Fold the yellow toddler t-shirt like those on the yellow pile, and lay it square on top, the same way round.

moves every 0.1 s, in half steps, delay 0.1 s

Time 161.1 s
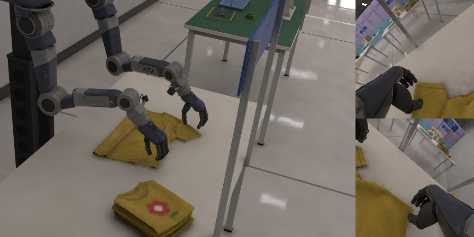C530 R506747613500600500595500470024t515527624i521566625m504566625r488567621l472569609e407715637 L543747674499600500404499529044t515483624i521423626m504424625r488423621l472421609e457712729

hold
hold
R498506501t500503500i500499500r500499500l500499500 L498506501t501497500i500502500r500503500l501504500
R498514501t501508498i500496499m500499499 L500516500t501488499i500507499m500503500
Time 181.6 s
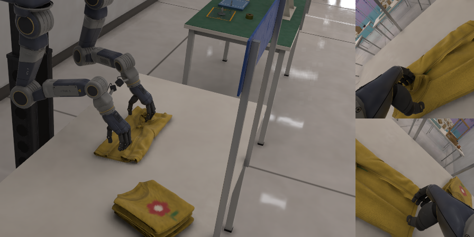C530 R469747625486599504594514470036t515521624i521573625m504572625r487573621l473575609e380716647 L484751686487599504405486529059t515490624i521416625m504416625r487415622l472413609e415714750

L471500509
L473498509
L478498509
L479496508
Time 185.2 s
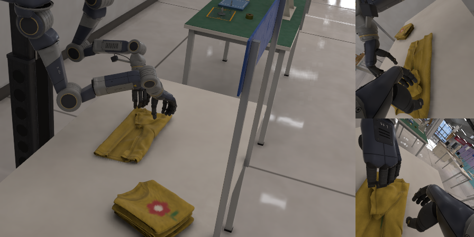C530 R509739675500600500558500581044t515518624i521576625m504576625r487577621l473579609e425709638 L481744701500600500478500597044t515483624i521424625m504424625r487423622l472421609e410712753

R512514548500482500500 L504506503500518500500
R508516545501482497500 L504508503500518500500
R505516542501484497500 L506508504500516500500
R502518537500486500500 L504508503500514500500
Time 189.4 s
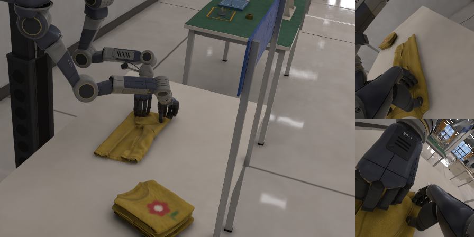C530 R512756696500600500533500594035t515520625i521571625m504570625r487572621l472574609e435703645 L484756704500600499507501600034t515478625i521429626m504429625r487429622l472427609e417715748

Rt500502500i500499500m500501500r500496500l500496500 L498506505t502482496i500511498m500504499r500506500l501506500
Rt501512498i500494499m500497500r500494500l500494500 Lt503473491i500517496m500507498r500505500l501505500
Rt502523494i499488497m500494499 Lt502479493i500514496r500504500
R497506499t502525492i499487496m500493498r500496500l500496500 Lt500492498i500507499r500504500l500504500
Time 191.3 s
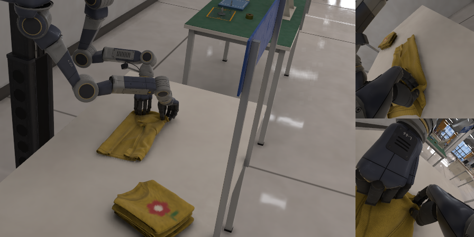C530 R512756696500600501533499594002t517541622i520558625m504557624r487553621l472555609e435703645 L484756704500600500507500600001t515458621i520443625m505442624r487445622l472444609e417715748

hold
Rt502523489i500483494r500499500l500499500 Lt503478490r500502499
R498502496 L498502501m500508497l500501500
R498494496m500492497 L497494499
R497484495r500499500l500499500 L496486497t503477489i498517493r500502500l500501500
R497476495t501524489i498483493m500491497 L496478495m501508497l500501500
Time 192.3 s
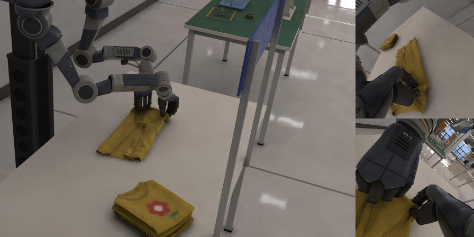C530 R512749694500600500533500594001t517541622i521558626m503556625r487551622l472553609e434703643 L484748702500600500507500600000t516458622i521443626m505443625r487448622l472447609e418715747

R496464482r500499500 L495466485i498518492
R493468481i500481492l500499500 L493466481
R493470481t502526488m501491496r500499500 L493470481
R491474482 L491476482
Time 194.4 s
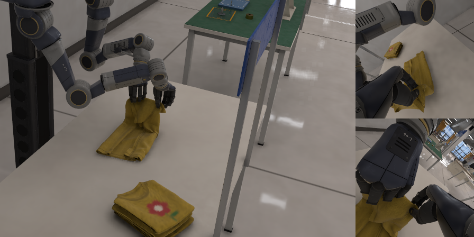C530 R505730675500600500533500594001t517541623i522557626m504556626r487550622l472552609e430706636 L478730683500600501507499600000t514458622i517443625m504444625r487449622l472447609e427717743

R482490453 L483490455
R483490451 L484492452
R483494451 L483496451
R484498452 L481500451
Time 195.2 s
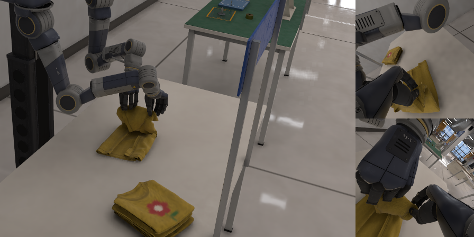C530 R498730654500600500533500594001t517541623i522557626m504556626r487550622l472552609e423709631 L470730662500600501507499600000t514458622i517443625m504444625r487449622l472447609e433717738

R484520459 L484518459
R486520462 L484520463
R489524468 L489524468
R490528469 L490526469
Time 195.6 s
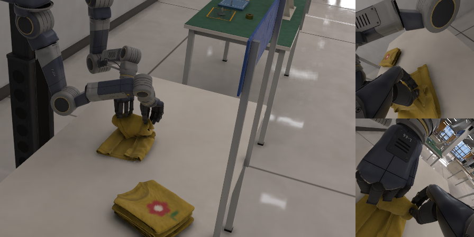C530 R495734645500600500533500594001t517541623i522557626m504556626r487550622l472552609e420710629 L467734653500600501507499600000t514458622i517443625m504444625r487449622l472447609e435717736

R490526474 L490526474
R490524476 L490524478
R492524479 L490522480
R492522484 L494522483
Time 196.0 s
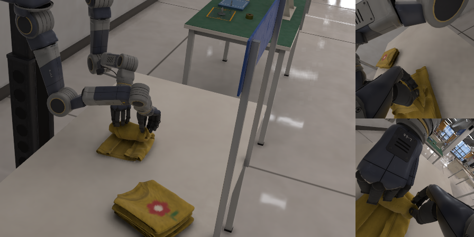C530 R493740639500600500533500594001t517541623i522557626m504556626r487550622l472552609e417711629 L465740647500600501507499600000t514458622i517443625m504444625r487449622l472447609e435717735

R495518489 L496520487
R497514490 L495514489
L496506495
R497502499
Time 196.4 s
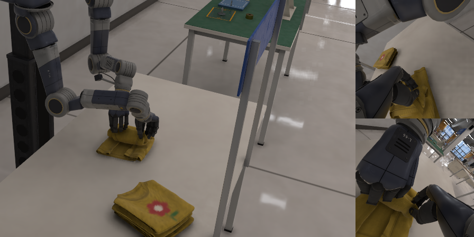C530 R492744636500600500533500594001t517541623i522557626m504556626r487550622l472552609e416711629 L464744644500600501507499600000t514458622i517443625m504444625r487449622l472447609e436717735

hold
R498498501
L498500501
hold
R501498502
hold
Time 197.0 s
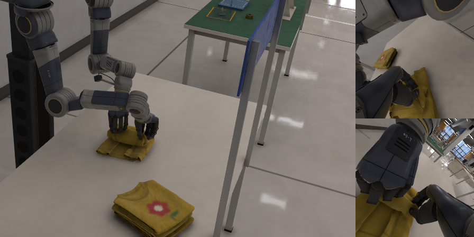C530 R492745636500600500533500594001t517541623i522557626m504556626r487550622l472552609e416711629 L464744644500600500507500600000t514458622i517443625m504444625r487449622l472447609e436717735

R499498503
hold
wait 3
R499504498 L500502500
R498508496 L499506498
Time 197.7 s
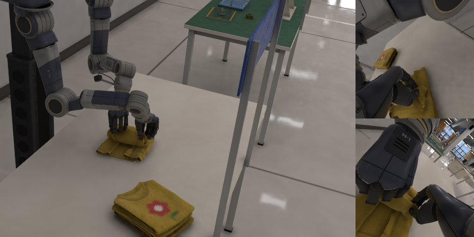C530 R492744636500600500533500594001t517541623i522557626m504556626r487550622l472552609e416711629 L464744644500600500507500600000t514458622i517443625m504444625r487449622l472447609e436717735

R497510495 L497510495
R497512495 L497512493
R497512493 L497514493
R497512493 L497514495
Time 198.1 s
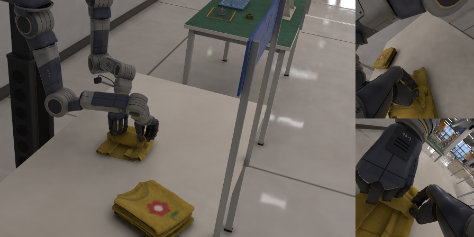C530 R492747635500600500533500594001t517541623i522557626m504556626r487550622l472552609e416711628 L464747643500600501507499600000t514458622i517443625m504444625r487449622l472447609e436717734

R497512495 L496510497
R498508496499500498500 L496508497
R497504499 L497506499
hold
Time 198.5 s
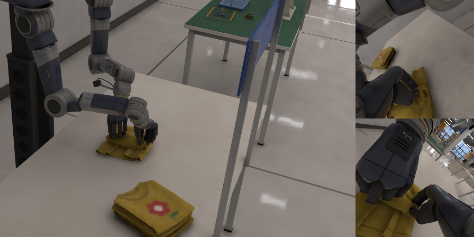C530 R492750633500600500533500594001t517541623i522557626m504556626r487550622l472552609e415712629 L463749641500600501507499600000t514458622i517443625m504444625r487449622l472447609e436717734

hold
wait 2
R499498498 L497500499t504476489i503518493m500508497
R498498496t500513494i498492496m500499498r499508502l498508502 L498498496t503489495i503509496m500499499r500492501l499493502
R498498496t498488501i499511500m500514500r499522502l497519502 L497498495t501513502i503488501m500486501r499479501l498482502
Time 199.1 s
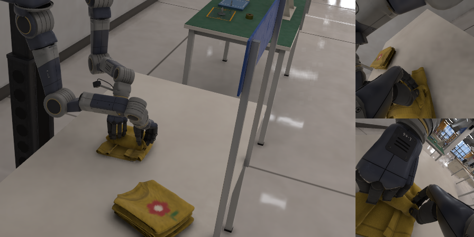C530 R491750633500600500533500594001t517541623i522558626m504557626r487551622l472553610e415711628 L463749641500600500507500600000t515458622i520443626m504443625r487448622l472446610e436717734

R496498497t498470502i499521500m500525500r500532500l499528501 Lt499531502i501479500m500474500r499467500l500471501
R496498497t498466502i500527500m500523500r500524499l502527498 L497498499t499535502i501472500m500476500r501475499l502473498
R497496499m500517500r502512498 Lt500527500i501481499m500484499l502483498
Rt500491499i500509499r501507499 L498496501t500510500m500494500r501495499l501493498
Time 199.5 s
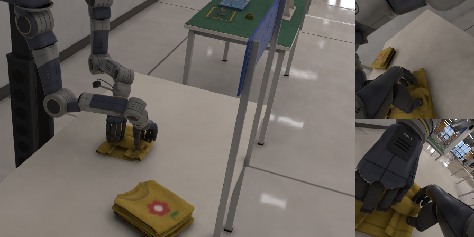C530 R491749632500600500533500594057t515510625i521583626m504582625r487581622l472584610e415712628 L463749640500600501507499600057t515489624i521417626m504417625r487417622l472415610e436717733

R501494502m500503500l501503499 L500494500
R499492503t500501500i500499500 L500492500
R499488503r500501500 L499490503t500499500
R499484503 L500484504
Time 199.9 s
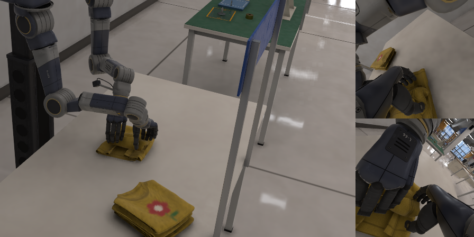C530 R491748632500600500533500594061t515509624i521584625m504585625r488585622l472587609e415711628 L463748640500600501507499600061t515491624i521415625m504415625r487415622l472414609e437716733

R500480504 L500480504
R499478507 L501478506
R499478507 L501478506
R498484505 L500484504
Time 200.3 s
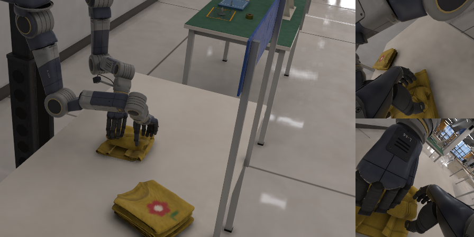C530 R491743633500600500533500594060t515509625i521584625m504585625r488585622l473587609e416711628 L463743641500600500507500600061t515491624i521415625m504415625r487415622l472414609e437716733

R499494503
hold
hold
R499498512497500504500t500496500i500505500m500504500r500504500l501501500 L506496513492500497500t500504500i500496500m500496500r500496500l500496500
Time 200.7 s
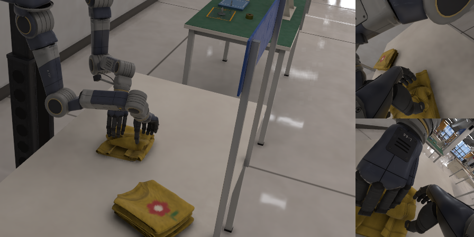C530 R491743633500600500533500594060t515509625i521584625m504585625r488585622l473587609e417711628 L464743641500600500507500600061t515491624i521415625m504415625r487415622l472414609e437716732

R502498521495500507500t500490500i500510500m500510500r500510500l500506499 L515492522484502494500t500510500i500491500m500490500r500490500l500491498
R501498526494500510500 L517494525481502494500
R502498523494500510500l500504499 L516496523481500494500i500494500
R502498519493498508500l500504499 L511496519482500495500
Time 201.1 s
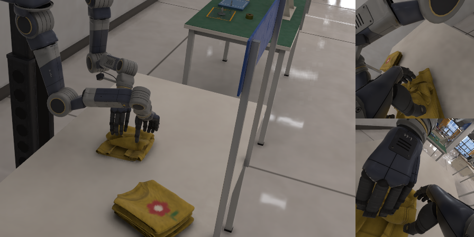C530 R492742638493600496533506594079t515500625i521594625m504594625r488594622l472593608e419710628 L467741645504599487508512599079t515500624i521407625m504406625r487406622l472405607e432717740

R502500517493498508500 L510498515482500495500
R500500513494500510500 L509500514481502494500
R500498509495500509500 L505500511484502494500
R501502506495500504500 L501504506489500496500
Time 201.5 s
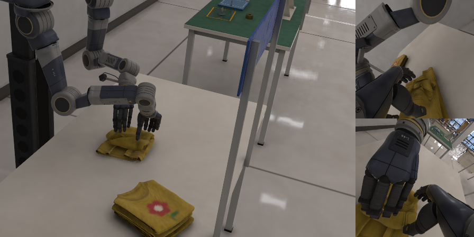C530 R492742640487599491532513594080t515499625i521594625m504594625r488595622l473594607e422709628 L470741648508596474510525596080t515501624i521406625m504406625r487405622l472405607e428716746

R500508504 L500510504
R499514503500500500500 L497514504
R498520501 L496520502
R499522503 L498522501
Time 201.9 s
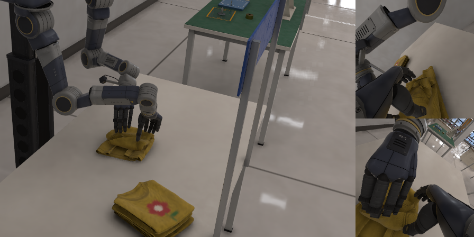C530 R493746641486598490532514594080t515499625i521594625m504594625r488595622l473594607e422709629 L470744648508596472510527596080t515501624i521406625m504406625r487405622l472405607e426716748

R499518503 L498518501
R498512501 L498512501
R496506497 L496506497
R495500489 L495500489
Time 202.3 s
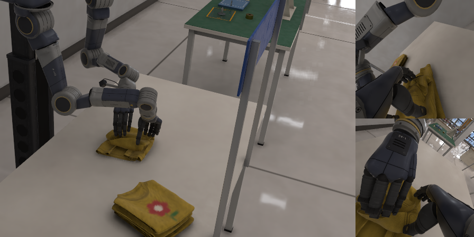C530 R492749641486599490531514594080t515499625i521594625m504594625r488595622l473594607e421709629 L470747648508596472510527596080t515501624i521406625m504406625r487405622l472405607e426716748

R492498479 L493500481
R491500473 L490500474
R491500469 L488500470
R491500467 L489498468
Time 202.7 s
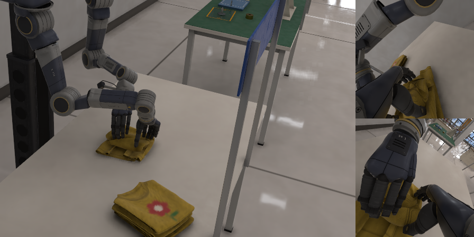C530 R491749635486599490532514594080t515499625i521594625m504595625r488595622l473594607e421709627 L468748642508596472510527596080t515501624i521406625m504406625r487405622l472405607e428717746

R488500466 L491500467
R490500469 L490498469
R491498473 L490500474
R491498473 L491498473
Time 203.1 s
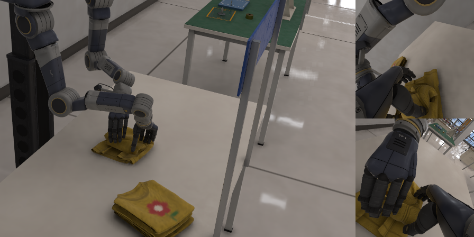C530 R489749628486599490532514594080t515499625i521594625m504595625r488595622l473594607e420709626 L466748635508596472510527596080t515501624i521406625m504406625r487405622l472405607e431717742

R491500471 L491500473
R491500471 L491500473
R490500474 L490500474
R489500472 L489498472
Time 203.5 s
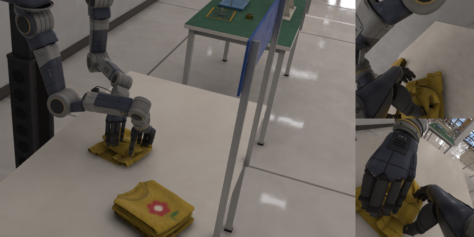C530 R487749622486599490532514594080t515499625i521594625m504595625r488595622l473594607e419709624 L464748629508596472510527596080t515501624i521406625m504406625r487405622l472405607e434717738

R490500474 L490500474
R495500485 L495498485
hold
R499498503 L498498501
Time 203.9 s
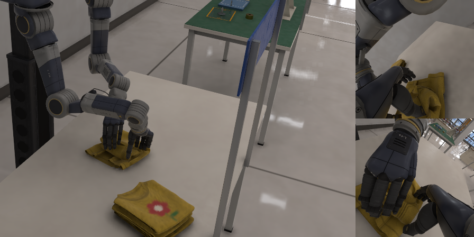C530 R486749618486599490531514594080t515499625i521594625m504595625r488595622l473594607e419709623 L463748625508596473510527596080t515501624i521406625m504406625r487405622l472405607e436717735

hold
hold
hold
R498502501502500504500
R501506502502500508500
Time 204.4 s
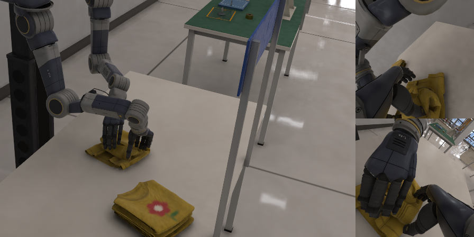C530 R486749618486598490531514594080t515499625i521594625m504595625r488595622l473594607e419708623 L463748625508596472510527596080t515501624i521406625m504406625r487405622l472405607e436717735

R503508501502500508500
R503508501503500510500
R503508501503500510500
R503506501503500507500
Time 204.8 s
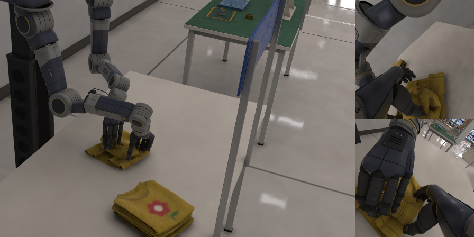C530 R486751618478597493530514594080t515499625i521594625m504595625r488595622l473594607e423706621 L463748625508596472510527596080t515501624i521406625m504406625r487405622l472405607e436717735

R499504503
hold
hold
hold
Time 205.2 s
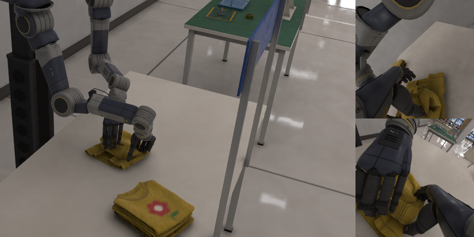C530 R486752618476597494530513594080t515499625i521594625m504594625r488595622l473594607e424706621 L463748625508596472510527596080t515501624i521406625m504406625r487405622l472405607e436717735

hold
hold
R498500501
R498502501
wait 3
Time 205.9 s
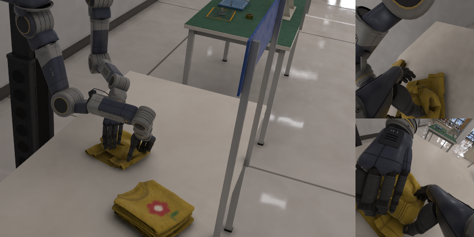C530 R486752618476597494530513594080t515499625i521594625m504594625r488595622l473594607e424706621 L463748625508596472510527596080t515501624i521406625m504406625r487405622l472405607e436717735

L496498497
L494498492
L492498488
L492496488
L488492490496504497500
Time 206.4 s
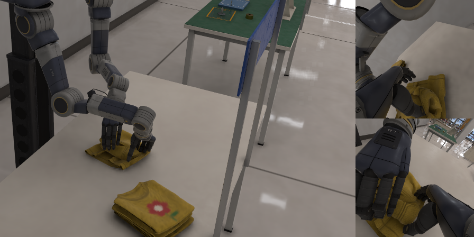C530 R486752618476597494530513594080t515499625i521594625m504594625r488595622l473594607e424706621 L462748623508596472510527596080t515501624i521406625m504406625r487405622l472405607e436717734

L487488491494506496500
L486484494491508495500
L486482494491508495500
R498498501498500501500 L486482494493508495500
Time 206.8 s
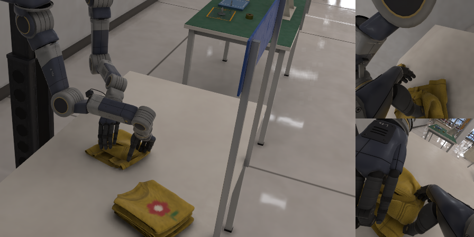C530 R486752618476597494530513594080t515499625i521594625m504594625r488595622l473594607e424706621 L459745621509594467515531594080t515501624i521406625m504406625r487405622l472405607e436717734

L485482492493510495500
L484484490492508497500
R499500503 L485488492492508497500
L485490492494508496500
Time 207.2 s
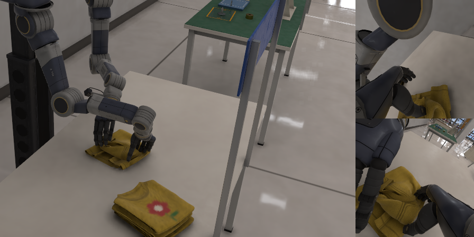C530 R486752618476597494530513594080t515499625i521594625m504594625r488595622l473594607e424706621 L456741618510592461522536591080t515501624i521406625m504406625r487405622l472405607e436717734

L489490492494506496500
L490492494495504498500
R498500501 L491494495496504497500
L495496498497502499500
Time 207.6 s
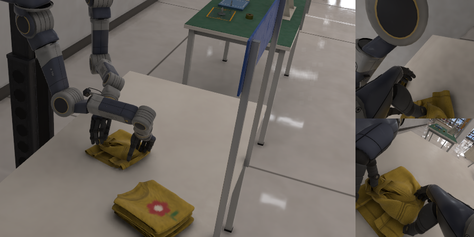C530 R486752618476597494530513594080t515499625i521594625m504594625r488595622l473594607e424706621 L454740616510590457527539588080t515501624i521406625m504406625r487405622l472405607e437717733

hold
hold
hold
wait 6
L499496507t500491500i500509500m500508500r500508500l500507502
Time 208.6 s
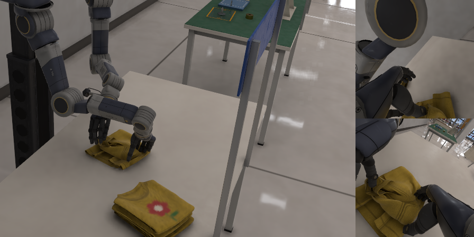C530 R486752618476597494530513594080t515499625i521594625m504594625r488595622l473594607e424706621 L453739616510589456527540588080t515501624i521406625m504406625r487405622l472405607e437717734

L501492511498498501500t500487500i500513500m500512500r500511500l500511502
L501490515496498502500t500488500i500513500m500512500r500511500
L500490518495498503500t500488500i500511500m500512500r500512500l500506500
L503488521495498504500t501493500i500504500m500502500r500507500l500505500
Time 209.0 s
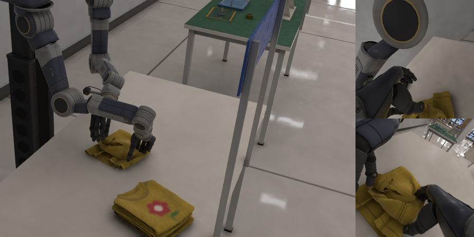C530 R486752618476597494530513594080t515499625i521594625m504594625r488595622l473594607e424706621 L454737619510588454526542587053t515488624i521420625m504419626r487418622l472416609e435717736

L504490522495496504500t500499500i500503500m500503500r500502500
L502494523495496503500t500501500m500501500r500502500l500504500
L500496527493496503500t501489498i500507499m500506499
Rm500499499 L504498531492496506500t500497500i500501500m500503500
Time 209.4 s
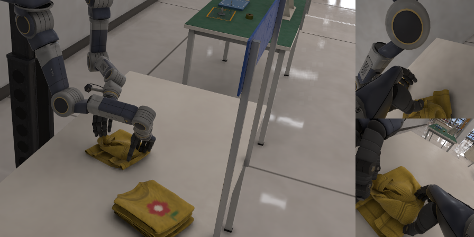C530 R486752618476597494530513594080t515499625i521594625m504594625r488595622l473594607e424706621 L455736624508587451522547586046t515484624i521424625m504422625r487422622l472421609e432717742

L506502535492496506500t500492499i500505499m500503499
L506506535492494506500t499504501i500498501m500499500
L506506535492494506500
Rm500500501 L505508529492494506500i500497501
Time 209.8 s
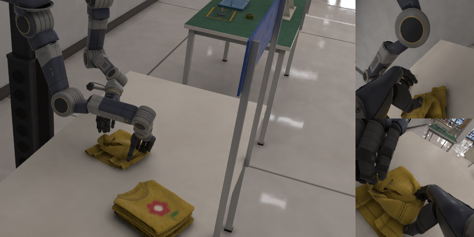C530 R486752618476597494530513594080t515499625i521594625m504594624r488595622l473594607e424706621 L456737631506584446516553583041t515481624i521425625m504424625r487423622l472421609e427716749

L503510521492496506500t500502500
Rm500501501 L501514511495498504500
L500516504498498501500
L498520501
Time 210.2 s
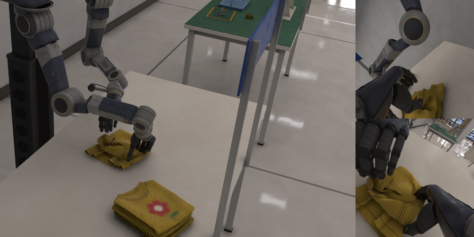C530 R486752618476597494530513594080t515499625i521594625m504594625r488595622l473594607e424706621 L457740634505582443512557582044t515483624i521424626m504424625r487423622l472421609e425715752

L498522501
L499520498
L499520498
L497518499
